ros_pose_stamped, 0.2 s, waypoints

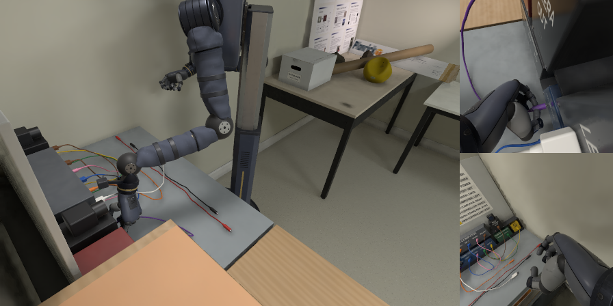R 281 -122 223, 3 85 -53, 100 -4 0, 15, tips 17 25 106, 18 68 107, 6 44 74, -10 40 66, -21 39 59. L 294 564 50, 64 10 -76, 70 -48 52, 0, tips 17 -35 106, 19 -56 108, 7 -45 63, -10 -43 56, -22 -42 51. Base. Camera -91 1106 786, 4 -81 -59, -99 -9 6
right_pose: {position: {x: 0.2807, y: -0.1221, z: 0.2226}, orientation: {x: -0.630, y: -0.608, z: -0.348, w: 0.335}}
right_gripper: {position: 0.0153}
right_thumb: {thumb_x: 0.0174, thumb_y: 0.0254, thumb_z: 0.1062}
right_index: {index_x: 0.0176, index_y: 0.0678, index_z: 0.1074}
right_middle: {middle_x: 0.0063, middle_y: 0.0436, middle_z: 0.0740}
right_ring: {ring_x: -0.0098, ring_y: 0.0402, ring_z: 0.0658}
right_little: {little_x: -0.0210, little_y: 0.0394, little_z: 0.0591}
left_pose: {position: {x: 0.2941, y: 0.5645, z: 0.0504}, orientation: {x: 0.800, y: 0.491, z: 0.318, w: 0.132}}
left_gripper: {position: 0.0004}
left_thumb: {thumb_x: 0.0170, thumb_y: -0.0348, thumb_z: 0.1062}
left_index: {index_x: 0.0188, index_y: -0.0555, index_z: 0.1080}
left_middle: {middle_x: 0.0068, middle_y: -0.0449, middle_z: 0.0626}
left_ring: {ring_x: -0.0101, ring_y: -0.0433, ring_z: 0.0558}
left_little: {little_x: -0.0218, little_y: -0.0419, little_z: 0.0506}
base: {forward: 0.0000, left: 0.0000, turn_left: 0.000}

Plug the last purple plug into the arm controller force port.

right_pose: {position: {x: 0.2808, y: -0.1219, z: 0.2226}, orientation: {x: -0.630, y: -0.608, z: -0.348, w: 0.335}}
right_gripper: {position: 0.0148}
right_thumb: {thumb_x: 0.0180, thumb_y: 0.0254, thumb_z: 0.1066}
right_middle: {middle_x: 0.0063, middle_y: 0.0435, middle_z: 0.0733}
right_ring: {ring_x: -0.0098, ring_y: 0.0401, ring_z: 0.0658}
right_little: {little_x: -0.0215, little_y: 0.0394, little_z: 0.0585}
left_pose: {position: {x: 0.2956, y: 0.5662, z: 0.0503}, orientation: {x: 0.800, y: 0.491, z: 0.318, w: 0.132}}
left_gripper: {position: 0.0000}
left_thumb: {thumb_x: 0.0190, thumb_y: -0.0418, thumb_z: 0.1032}
left_index: {index_x: 0.0207, index_y: -0.0475, index_z: 0.1040}
left_middle: {middle_x: 0.0067, middle_y: -0.0449, middle_z: 0.0634}
left_ring: {ring_x: -0.0102, ring_y: -0.0437, ring_z: 0.0549}
left_little: {little_x: -0.0221, little_y: -0.0418, little_z: 0.0504}
